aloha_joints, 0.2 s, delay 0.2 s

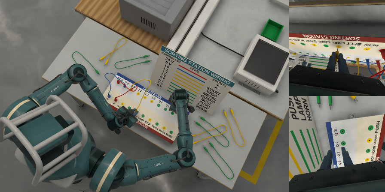R joints 64 49 -76 82 74 -82 -63, 510 -308 107, 0 0 -100, -100 -9 0, 30. L joints 78 -10 -119 98 33 -78 113, 378 -128 91, 62 -16 -76, 26 96 1, 10. Torso joints 476. Base. Camera 111 -325 1511, 25 13 -96, 49 -87 1
[1.366, -0.172, -2.083, 1.716, 0.572, -1.357, 1.967, 0.09, 1.124, 0.852, -1.328, 1.431, 1.294, -1.436, -1.093, 0.27, 0.476, 0.000, 0.000, 0.000]

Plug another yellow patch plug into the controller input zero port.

[1.359, -0.165, -2.093, 1.714, 0.560, -1.350, 1.971, 0.00, 1.124, 0.851, -1.328, 1.432, 1.294, -1.436, -1.092, 0.27, 0.476, 0.000, 0.000, 0.000]
